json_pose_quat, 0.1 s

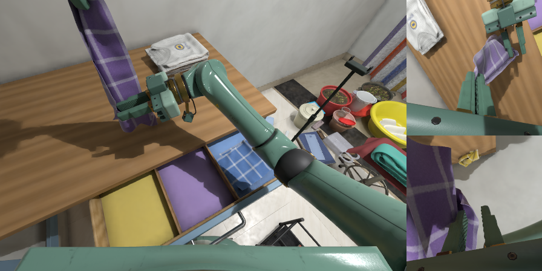R 428 183 985, -32 93 -18, -95 -32 0, 22. L 478 182 1182, 35 -1 -94, -90 26 -34, 2. Base. Head 0 57. Camera 172 0 1274, 54 0 -84, 0 -100 0
{"right": {"position": [0.428, 0.183, 0.985], "rotation": [0.373, -0.622, 0.448, 0.522], "gripper": 0.022}, "left": {"position": [0.478, 0.182, 1.182], "rotation": [0.139, -0.598, 0.782, -0.112], "gripper": 0.002}, "base": [0.000, 0.000, 0.000], "head": [-0.002, 0.996]}

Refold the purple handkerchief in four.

{"right": {"position": [0.426, 0.183, 0.978], "rotation": [0.393, -0.604, 0.483, 0.497]}, "left": {"rotation": [0.140, -0.597, 0.782, -0.111], "gripper": 0.001}, "base": [0.000, 0.000, -0.001]}
